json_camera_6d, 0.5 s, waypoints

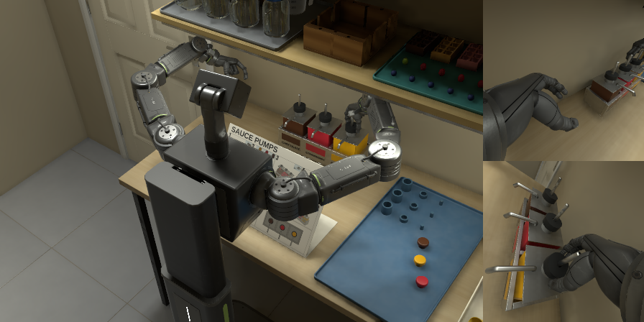R 396 -126 1919, 6 75 66, -31 -61 73, 51, tips 13 7 105, 20 71 105, 5 71 106, -9 34 53, -18 33 48. L -11 -315 2095, 44 89 11, -80 44 -42, 49, tips 13 -8 104, 20 -70 106, 5 -70 106, -8 -34 55, -18 -33 50. Base. Camera 1391, -6 -75 -66
{"right": {"position": [0.396, -0.126, 1.919], "rotation": [-0.948, 0.252, -0.195, -0.312, -0.613, 0.726], "gripper": 0.051, "thumb": [0.013, 0.007, 0.105], "index": [0.020, 0.071, 0.105], "middle": [0.005, 0.071, 0.106], "ring": [-0.009, 0.034, 0.053], "little": [-0.018, 0.033, 0.048]}, "left": {"position": [-0.011, -0.315, 2.095], "rotation": [0.418, -0.098, -0.903, -0.796, 0.439, -0.416], "gripper": 0.049, "thumb": [0.013, -0.008, 0.104], "index": [0.020, -0.070, 0.106], "middle": [0.005, -0.070, 0.106], "ring": [-0.008, -0.034, 0.055], "little": [-0.018, -0.033, 0.050]}, "base": [0.000, 0.000, 0.000]}

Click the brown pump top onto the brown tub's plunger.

{"right": {"position": [0.394, -0.137, 1.909], "rotation": [-0.948, 0.252, -0.195, -0.312, -0.613, 0.726], "gripper": 0.051, "thumb": [0.013, 0.007, 0.105], "index": [0.020, 0.071, 0.105], "middle": [0.004, 0.071, 0.106], "ring": [-0.009, 0.034, 0.054], "little": [-0.018, 0.033, 0.050]}, "left": {"position": [-0.011, -0.314, 2.095], "rotation": [0.424, -0.089, -0.901, -0.797, 0.437, -0.418], "gripper": 0.049, "thumb": [0.012, -0.007, 0.104], "index": [0.020, -0.070, 0.106], "middle": [0.005, -0.070, 0.105], "ring": [-0.008, -0.034, 0.055], "little": [-0.018, -0.032, 0.050]}, "base": [0.001, 0.000, 0.001]}
